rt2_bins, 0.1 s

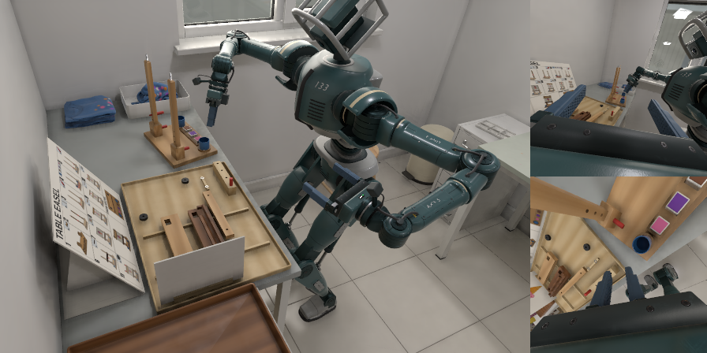R 394 -207 156, 30 24 -92, -47 -80 -37, 24. L 302 380 302, 34 -93 14, -94 -35 0, 110. Base. Camera 781 984 876, -37 -70 -61, -90 42 6

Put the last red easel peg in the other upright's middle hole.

0 128 137 126 135 136 120 199 128 128 128 128 128 128 0 128 128 128
